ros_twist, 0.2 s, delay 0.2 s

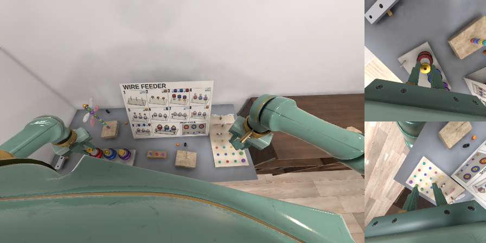R 318 -161 193, 0 0 -100, 42 91 0, 36. L 193 474 89, 0 0 -100, 85 -53 0, 24. Base. Head 12 59. Camera 107 14 639, 50 11 -86, 21 -98 0

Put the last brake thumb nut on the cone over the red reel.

right_twist: {linear: {x: 0.000, y: 0.000, z: 0.000}, angular: {x: 0.00, y: 0.00, z: 0.00}}
right_gripper: {position: 0.035}
left_twist: {linear: {x: -0.002, y: 0.003, z: -0.010}, angular: {x: 0.00, y: 0.00, z: 0.00}}
left_gripper: {position: 0.000}
cmd_vel: {linear: {x: 0.000, y: 0.000}, angular: {z: 0.00}}
head: {pan: 0.00, tilt: 0.00}
